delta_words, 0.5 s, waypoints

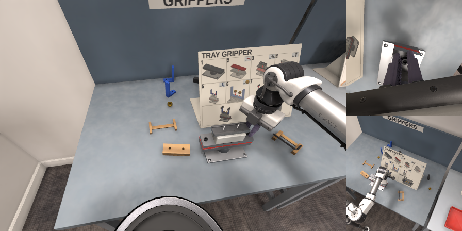R 267 443 333, 0 100 1, 60 1 -80, 12. Base. Camera 527, 0 74 68, 100 0 0

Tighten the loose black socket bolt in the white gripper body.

R right 2 near 3 tipnear 1 cw 32 close 12 B500500500
